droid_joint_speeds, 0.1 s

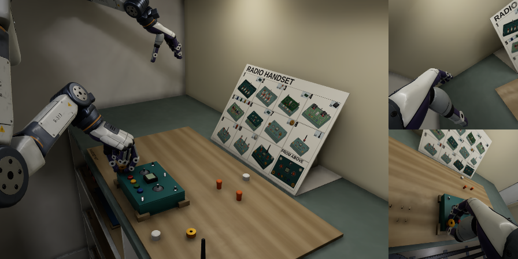R joints -16 32 -42 131 -25 -92 80, 304 -189 68, 0 0 -100, 85 -53 0, 15, tips 15 32 125, 24 63 125, 6 60 125, -10 43 56, -22 41 51. L joints 94 37 -107 90 -122 56 -113, 664 167 269, 0 0 -100, -100 1 0, 96, tips 15 12 123, 21 -106 124, 4 -106 125, -13 -106 122, -28 -104 102. Torso joints 891. Base. Camera 21 -934 509, 53 75 -39, 82 -58 0

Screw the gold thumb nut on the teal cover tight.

[0.04, 0.79, -0.13, 0.15, 0.51, 0.95, -0.38, 0.78, 0.000, -0.015, 0.000, 0.000, 0.000, 0.000, 0.000, 0.014, -0.001, 0.000, 0.000, 0.000, 0.000, 0.000, 0.000, 0.00, -0.01, 0.00, 0.00, -0.01, 0.01, 0.02, 0.00, 0.000, 0.000, 0.000, 0.000, 0.000, 0.000, 0.000, 0.000, 0.000, 0.000, 0.000, 0.000, 0.000, 0.000, 0.000, 0.002, 0.000, 0.000, 0.00]
